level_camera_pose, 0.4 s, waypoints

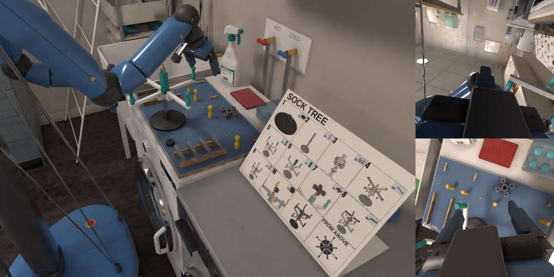R -13 495 1044, 22 89 40, 83 5 -56, 92. L -329 590 927, 28 0 -96, 96 0 28, 0. Base. Camera 1570, 0 62 79, 100 0 0
R497624511522589540583505444092 L418648482528500404596500528000 B500500500

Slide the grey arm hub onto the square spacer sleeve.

R518657514524587543585502448092
